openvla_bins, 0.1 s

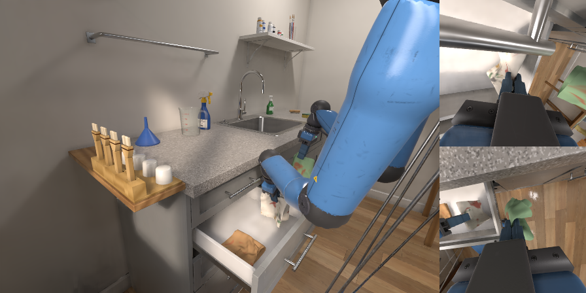R 379 43 949, -18 89 43, 66 -22 72, 6. L 234 214 863, 26 75 61, 60 -62 50, 9. Base. Camera 1199, 1 -95 -31

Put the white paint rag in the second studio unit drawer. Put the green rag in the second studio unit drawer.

128 128 128 128 128 128 12 123 134 125 131 129 125 11 128 128 128
